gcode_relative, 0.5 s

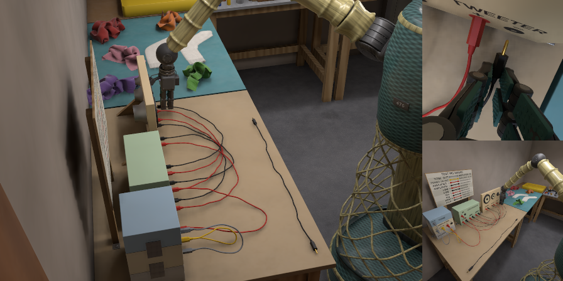R 634 -802 42, 7 -4 -100, -41 -91 1, 13. Base. Camera 1555 804 1193, -47 -66 -59, -80 60 -3

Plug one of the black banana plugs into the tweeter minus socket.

G91 G1 X10.7 Y-5.0 Z-0.4 A0.1 B-0.3 C0.0 S0.0
